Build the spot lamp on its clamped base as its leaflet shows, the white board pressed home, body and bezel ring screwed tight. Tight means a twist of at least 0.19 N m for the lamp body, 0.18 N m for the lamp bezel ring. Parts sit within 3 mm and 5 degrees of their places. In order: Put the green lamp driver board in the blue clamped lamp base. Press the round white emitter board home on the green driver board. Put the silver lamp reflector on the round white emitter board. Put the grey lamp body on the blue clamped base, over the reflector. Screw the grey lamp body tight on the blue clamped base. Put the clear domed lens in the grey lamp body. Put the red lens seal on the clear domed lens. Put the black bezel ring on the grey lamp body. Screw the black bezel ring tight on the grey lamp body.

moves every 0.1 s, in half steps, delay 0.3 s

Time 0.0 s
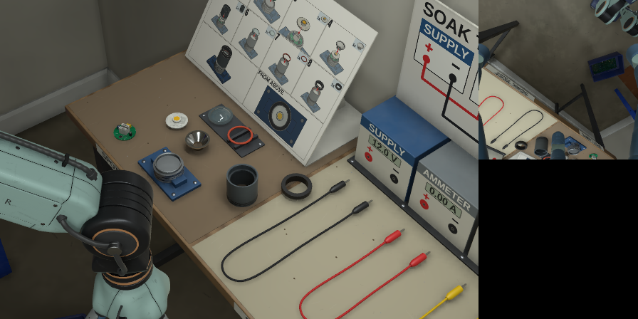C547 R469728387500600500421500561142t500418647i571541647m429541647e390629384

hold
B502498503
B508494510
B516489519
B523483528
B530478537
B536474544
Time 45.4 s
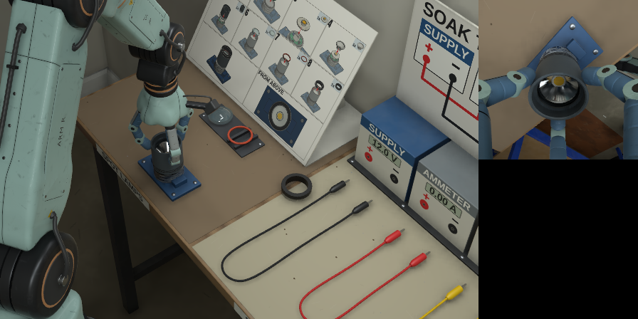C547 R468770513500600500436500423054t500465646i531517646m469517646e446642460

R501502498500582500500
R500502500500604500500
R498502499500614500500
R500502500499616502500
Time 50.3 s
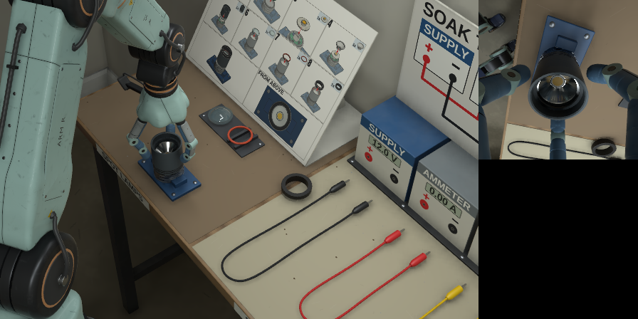C547 R468771513500600500581500559067t500459646i536521647m464520647e446642460

R499500502500390500500
R499500502500392500500
R500500500500394500500
R500500500500394500500
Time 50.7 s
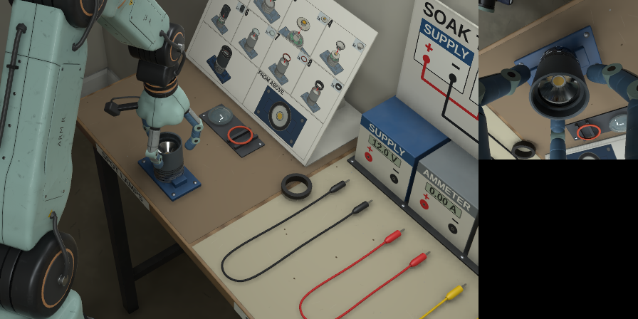C547 R468771513500600500511500599067t500459646i536521647m464520647e446642460

R500500500500392500500
R500500500500392500500
R500500500500396500500
R500500500500410500500
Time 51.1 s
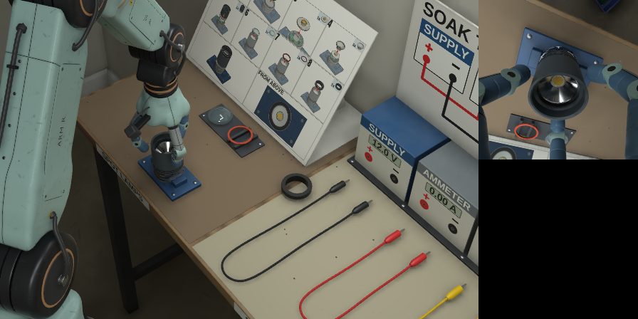C547 R468771513500600500435500576067t500459646i536521647m464520647e446642460

R500502500500430500500
R500502500500462500500
hold
hold
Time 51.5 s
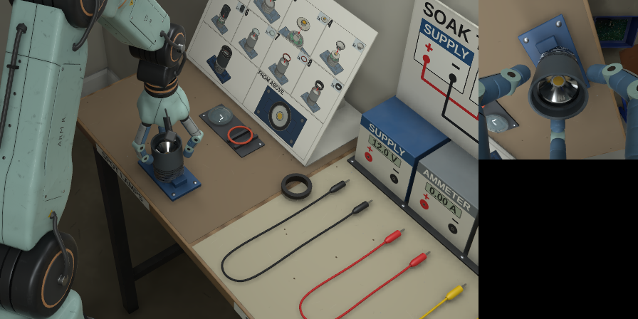C547 R468771513500600500402500520067t500459646i536521647m464520647e446642460

Rt500504501i495497500m505498500
R500498500500502500500
R500498500500510500500t500504501i495497500m505498500
R500500500500520500500t500506500i495497500m505497500
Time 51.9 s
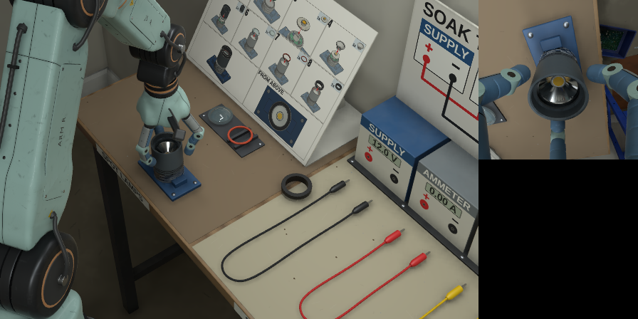C547 R468771513500600500401500514065t500460646i535521647m464520647e446642460

R500502500500540500500t500503499i497498499m503498499
R500500500500564500500t500507498i491495497m509494497
R500500500500586500500t500511496i485492494m514491494
R500500500500602500500t500513496i483491494m516490494
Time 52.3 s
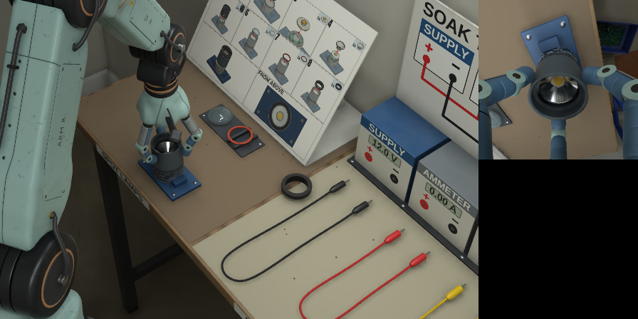C547 R468771513500600500405500531056t500464647i531518647m469519647e446642460

R500500500500608500500m515491495
R500500500500608500500i484492495
R501498498500608500500
R501498498500606500500
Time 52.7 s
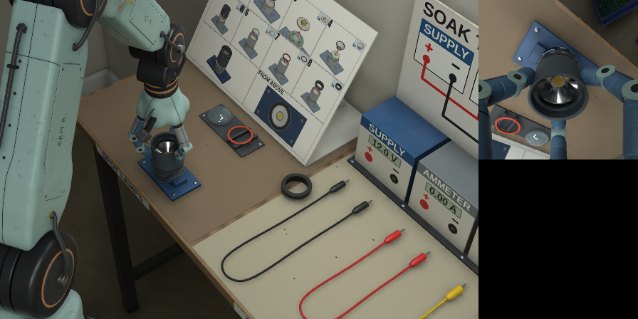C547 R468771513500600500449500586054t500465646i530517646m470518646e446642460

R500500500500608500500
R500500500500606500500
R500498500500606500500
R500498500500608500500
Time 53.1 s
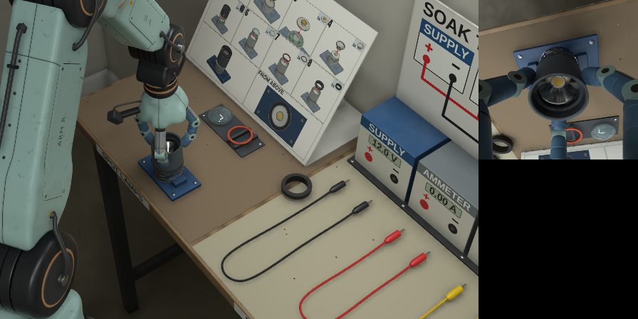C547 R468771513500600500528500596054t500465646i530517646m470518646e446642460

R500500500500610500500
R500500500500606500500
R500498500500608500500
R501500498500606500500
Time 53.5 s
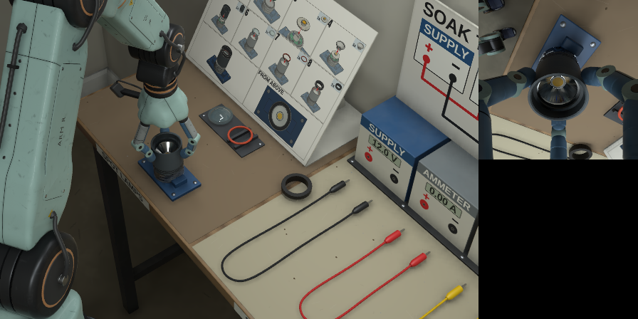C547 R468771513500600500589500546054t500465646i530517646m470518646e446642460

R501500498500608500500
R500498500500608500500
R500500500500606500500
R500500500500606500500
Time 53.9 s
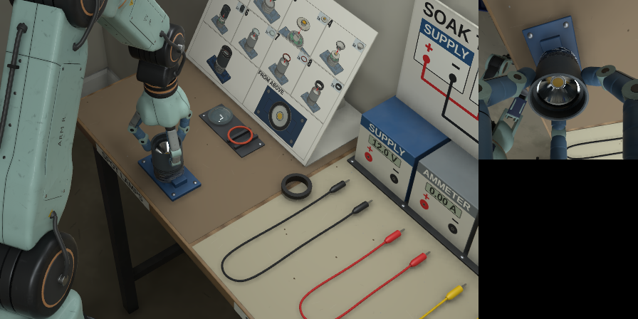C547 R468771513500600500594500465054t500465646i530517646m470518646e446642460

R501498498500608500500
R501498498500606500500
R500498500500588500500
R500498500500570500500
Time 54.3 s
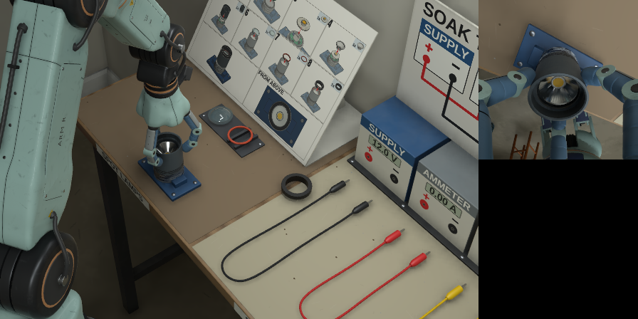C547 R468771513500600500539500408054t500465646i530517646m470518646e446642460

R500498500500538500500i484493495m514490495
hold
hold
hold
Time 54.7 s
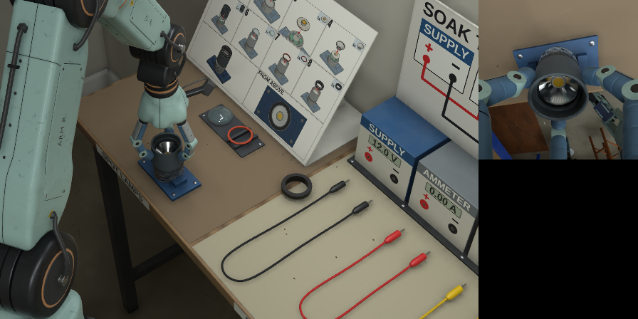C547 R468771513500600500489500401054t500465646i530517646m470518646e446642461

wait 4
Rt500506499i492496498m508496498
R501496498500498500500t500499500i499500500m501500500
R501498498500490500500t500498500i502501500m498501500
R500498500500480500500t500496500i504502500m497502500
R500498500500458500500t500496500i505503500m496503500
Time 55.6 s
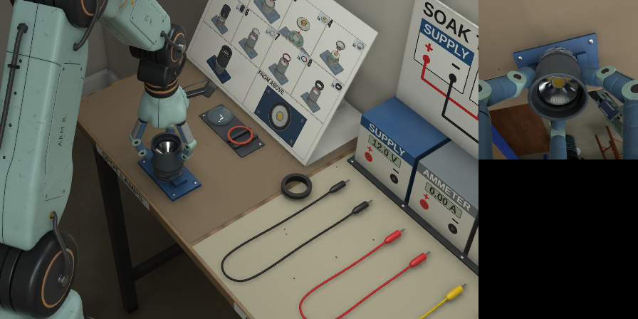C547 R468771513500600500488500401054t500465647i530518646m469518646e446642460

R500500500500436500500t500496500i504502500
R500502500500416500500
R500500500500400500500t500499500
R500500500500392500500
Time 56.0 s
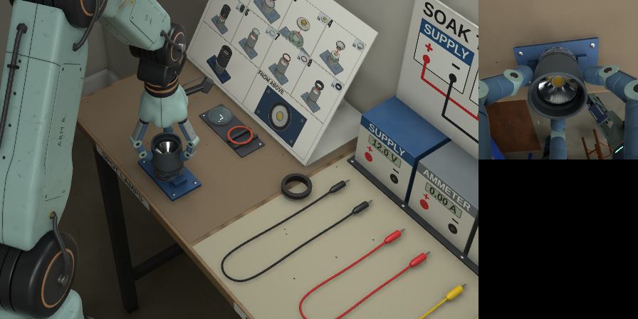C547 R468770512500600500513500401063t500460647i534520647m466520647e446642460

R500500500500392500500
R500500500500392500500
R500500500500392500500
R500500500500394500500
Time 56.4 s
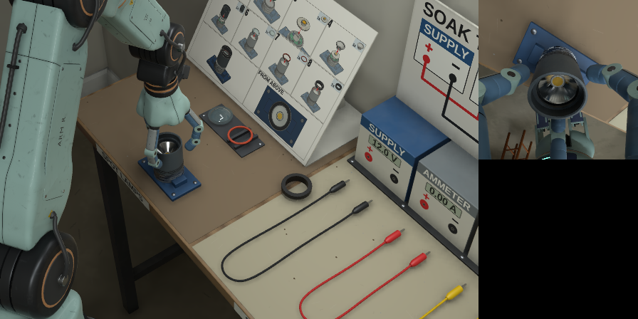C547 R468771513500600500577500436067t500458647i535521647m464521647e446642460

R500500500499394502500
R500500500499392502500
R500500500500392500500
R500500500500392500500
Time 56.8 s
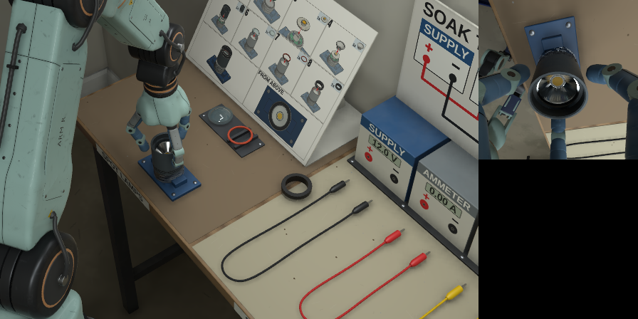C547 R468771513500600500599500512067t500458647i535521647m464521647e446642460

R500500500500392500500
R500500500500392500500
R500500500500390500500
R500500500500392500500
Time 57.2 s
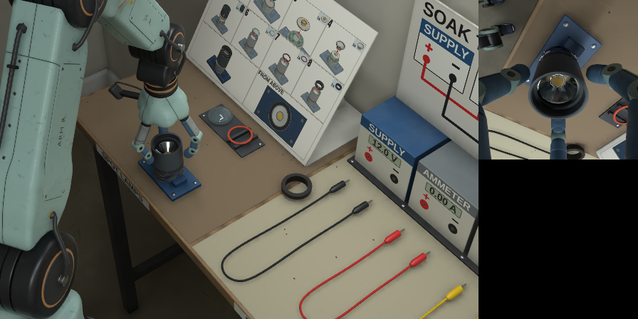C547 R468771513500600500559500581067t500458647i535521647m464521647e446642460

R500500500500392500500
R500500500500394500500
R500500500500392500500
R500500500500394500500
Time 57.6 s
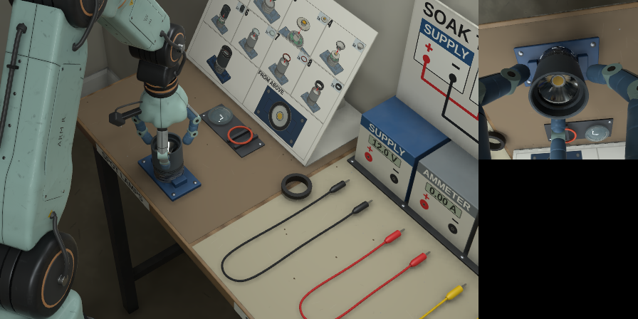C547 R468771513500600500481500598067t500458647i535521647m464521647e446642460

R500500500500396500500
R500500500500412500500
R500500500501432498500
R500500500501462498500
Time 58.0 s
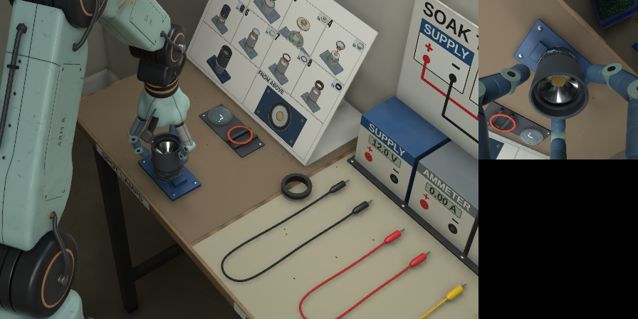C547 R468771513500600500415500553067t500458647i535521647m464521647e446642460

hold
hold
hold
hold
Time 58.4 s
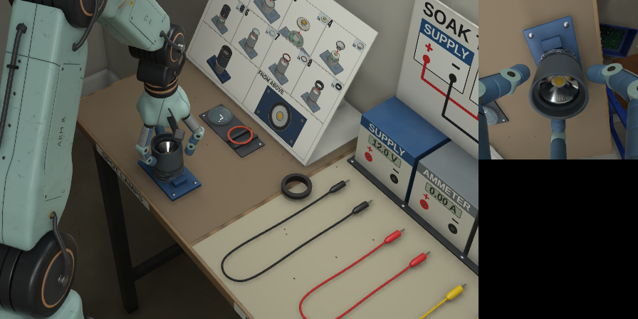C547 R468771513500600500401500514067t500458647i535521647m464521647e446642460

R500502500
hold
hold
hold
Rt500505500i496497500m504497500
